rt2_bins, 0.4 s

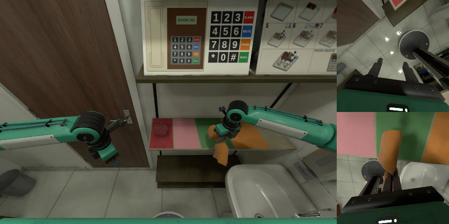R 482 -284 1122, 0 -1 -100, 28 -96 1, 4. L 358 234 1172, 0 0 -100, -71 -70 0, 60. Base. Head 0 42. Camera 138 0 1638, 74 0 -67, 0 -100 0

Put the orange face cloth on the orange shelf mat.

0 150 82 126 116 124 126 255 128 128 128 128 128 128 117 128 128 128 128 128
